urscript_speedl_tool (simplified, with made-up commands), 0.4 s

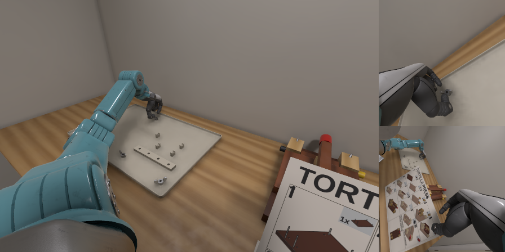R 360 25 -113, 0 100 0, 0 0 100, 17, tips 15 24 124, 15 69 125, 7 44 74. L -155 387 727, 0 100 0, -38 0 -93, 14, tips 17 -26 106, 17 -67 107, 6 -44 74. Base. Head 60 31. Camera 409, 0 52 86, 100 0 0

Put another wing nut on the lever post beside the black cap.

right: speedl(in_tool([0.000, 0.000, 0.000, 0.00, 0.00, 0.00]), a=5)
right: rq_move(209)
right: set_thumb([0.000, 0.000, 0.000])
right: set_index([0.000, 0.000, 0.000])
right: set_middle([0.000, 0.000, 0.000])
left: speedl(in_tool([0.000, 0.000, 0.046, 0.00, 0.00, 0.00]), a=5)
left: rq_move(216)
left: set_thumb([-0.001, 0.008, 0.003])
left: set_index([-0.001, -0.007, 0.004])
left: set_middle([0.000, -0.001, 0.004])
set_base([0.000, 0.000, 0.000])
set_head([0.00, 0.00])
